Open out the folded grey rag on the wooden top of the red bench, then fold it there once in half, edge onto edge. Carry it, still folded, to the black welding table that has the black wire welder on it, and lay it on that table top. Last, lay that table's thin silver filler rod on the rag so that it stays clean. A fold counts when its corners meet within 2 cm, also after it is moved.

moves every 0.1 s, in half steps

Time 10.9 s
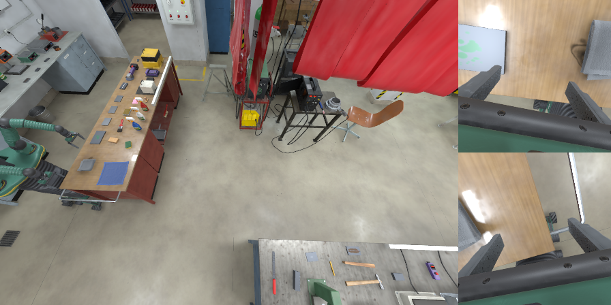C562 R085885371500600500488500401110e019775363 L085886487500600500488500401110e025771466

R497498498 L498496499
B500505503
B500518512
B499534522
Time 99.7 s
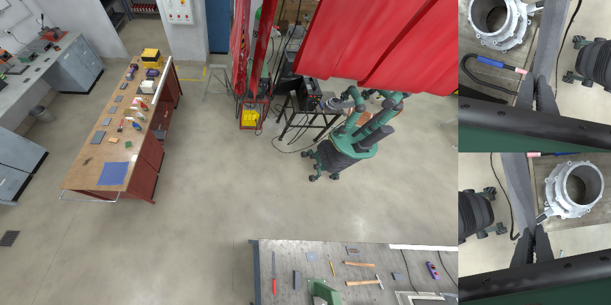C562 R928866649479596517492481598007e962801562 L875866645519596520507519402008e858801553

hold
hold
hold
hold
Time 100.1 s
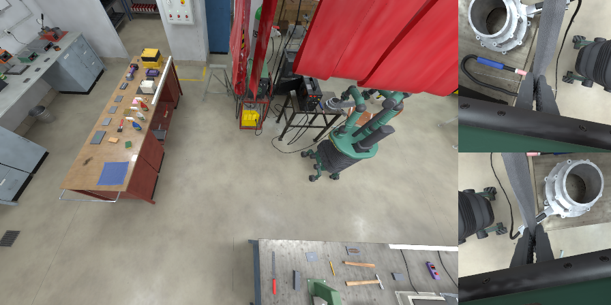C562 R929866649479596517492481598007e962801562 L876866645518596520507519402008e858801554

hold
hold
hold
hold
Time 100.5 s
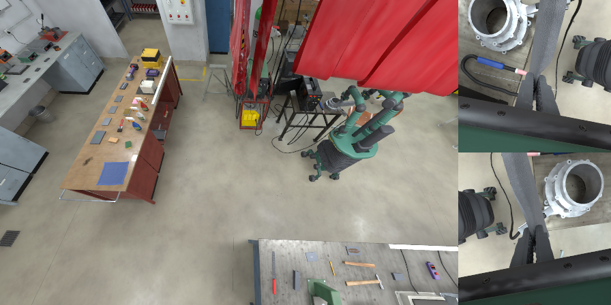C562 R929866649479596517492481598007e962801562 L876866645518596520507519402008e858801554

hold
hold
hold
hold
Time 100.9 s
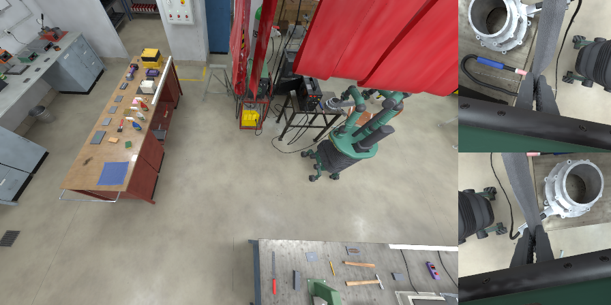C562 R929866649479596517492481598007e962801562 L876866645518596520507519402008e858801554

hold
hold
hold
hold
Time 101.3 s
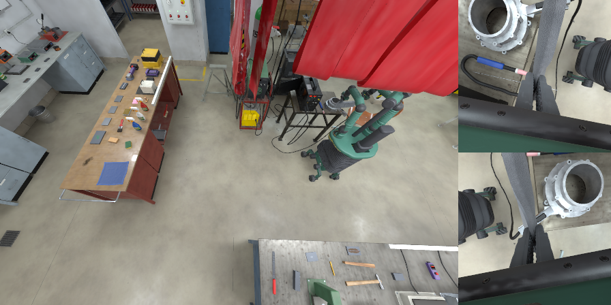C562 R929866649479596517492481598007e962801562 L876866645518596520507519402008e858801554

B508500496
B522500490
B537500483
B547500478
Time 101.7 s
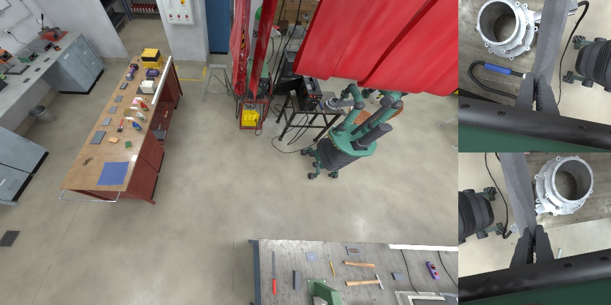C562 R932865656480596518495481598007e962801569 L879865654519596520504520402008e858801564

B552500476
B550500477
B542500481
B529501486
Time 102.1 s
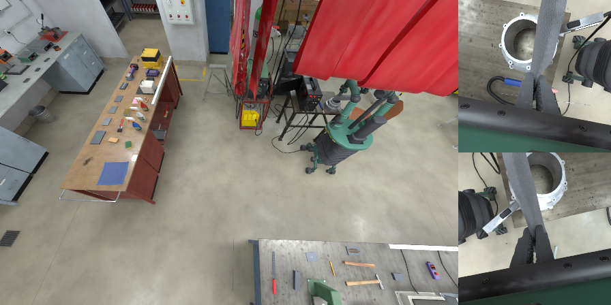C562 R939866678481596518502482598007e963801586 L886866679520596518498519402008e859801588

B514501493
hold
hold
hold
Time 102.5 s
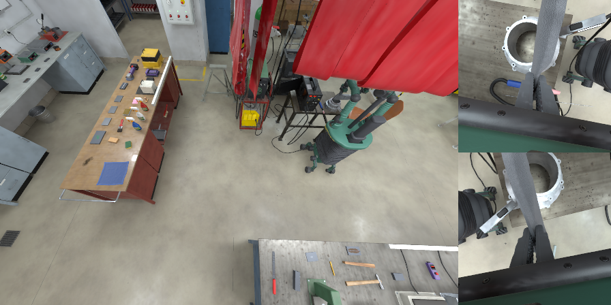C562 R940866679481596519503481598007e963801589 L887865681520596518497519402008e860801592

hold
hold
hold
hold
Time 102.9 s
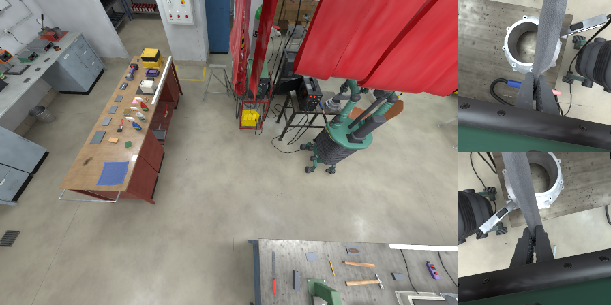C562 R940866680481596519503481598007e964801589 L887866682520596518497519402008e859801592

hold
hold
hold
hold
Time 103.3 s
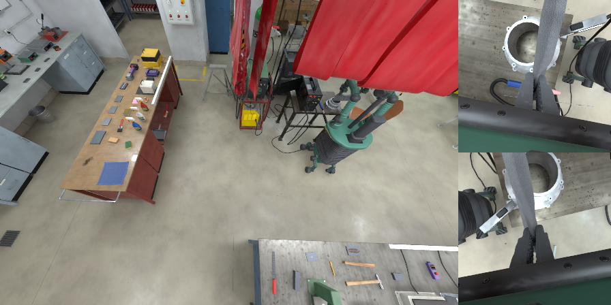C562 R940866680481596519503481598007e964801589 L887866682520596518497519402008e859801592

hold
hold
hold
hold
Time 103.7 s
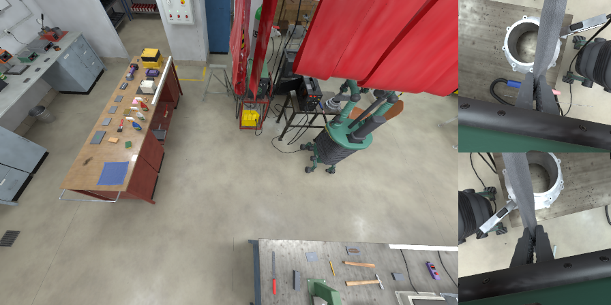C562 R940866680481596519503481598007e964801589 L887866682520596518497519402008e859801592

hold
hold
hold
hold
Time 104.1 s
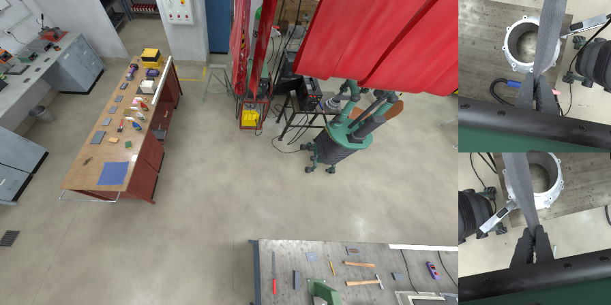C562 R940866680481596519503481598007e964801589 L887866682520596518497519402008e859801592

hold
hold
hold
hold
